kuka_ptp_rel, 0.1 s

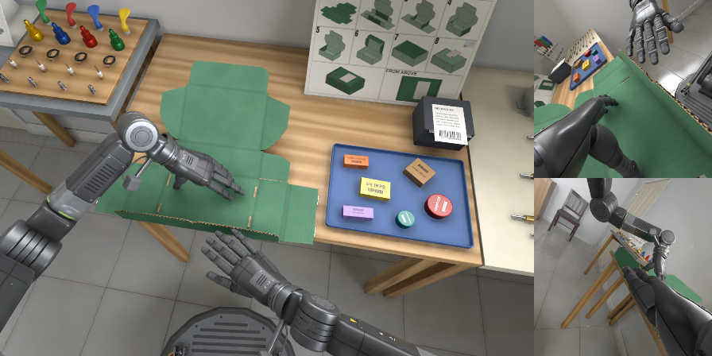R joints 6 59 -54 139 7 -30 30, 267 -74 801, 25 32 -91, 55 73 41, 28, tips 56 104 74, 26 143 97, 5 150 106, -18 145 97, -41 126 78. L joints 51 18 -47 82 74 -86 -53, 464 36 809, -3 5 -100, 14 99 5, 96, tips 14 14 122, 20 -122 115, 5 -151 105, -16 -124 115, -32 -111 98. Torso joints 271. Base. Camera 134 -151 1528, 46 3 -89, 4 -100 -1

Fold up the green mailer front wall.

R: PTP_REL {A1 1.00, A2 0.31, A3 -0.42, A4 -0.14, A5 1.64, A6 0.05, A7 -0.01}
R: GRIP(28.1)
R: SET_little({little_x 0.0, little_y -0.1, little_z 1.1})
L: SET_index({index_x 1.1, index_y 0.6, index_z 0.4})
L: SET_ring({ring_x 0.5, ring_y 0.9, ring_z 0.1})
